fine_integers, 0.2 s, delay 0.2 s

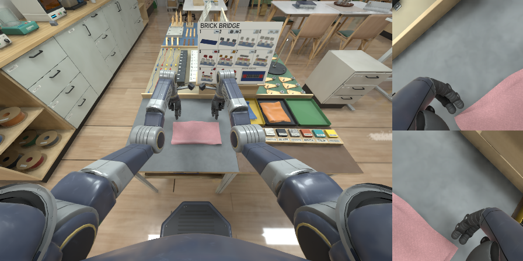R 624 -113 68, -54 -2 -84, 84 5 -54, 43, tips 15 18 124, 23 76 126, 6 76 125, -10 40 66, -21 39 60. L 624 110 68, -53 0 -85, -85 -1 53, 44, tips 15 -18 125, 24 -76 125, 6 -77 125, -10 -40 66, -22 -39 59. Base. Head 0 54. Camera 108 0 643, 58 0 -82, 0 -100 0
62402,-11270,6819,-18480,-19533,5572,4349,1506,1794,12415,2332,7636,12560,628,7650,12506,-1026,4014,6577,-2128,3884,5955,62354,10977,6844,19135,-18952,-5458,4373,1496,-1774,12471,2357,-7626,12545,600,-7667,12508,-1035,-4044,6633,-2153,-3947,5933,0,0,0,13,9492

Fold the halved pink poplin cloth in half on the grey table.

60464,-10736,7254,-16967,-22455,4727,4952,1514,1461,12408,2330,7909,12551,625,7926,12499,-1034,4014,6499,-2099,3901,5923,60572,10306,7107,20117,-19555,-4363,5040,1503,-1408,12464,2354,-7931,12536,596,-7975,12500,-1036,-4044,6637,-2132,-3950,5944,2,1,1,16,9491
